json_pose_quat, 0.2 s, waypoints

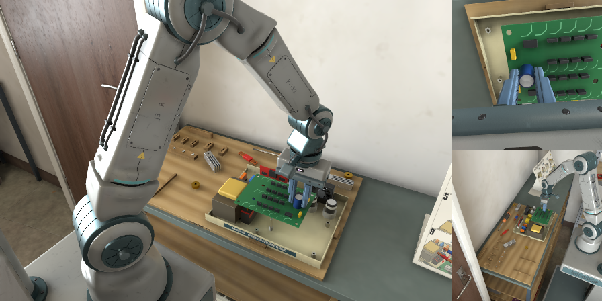R 434 -187 129, 0 1 -100, -7 100 1, 21. Base. Camera -158 -390 702, 67 47 -57, 56 -83 -2
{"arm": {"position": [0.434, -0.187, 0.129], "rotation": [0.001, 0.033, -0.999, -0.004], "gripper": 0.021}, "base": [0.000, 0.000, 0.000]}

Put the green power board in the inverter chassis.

{"arm": {"position": [0.440, -0.231, 0.115], "rotation": [0.000, 0.033, -0.999, -0.002], "gripper": 0.000}}
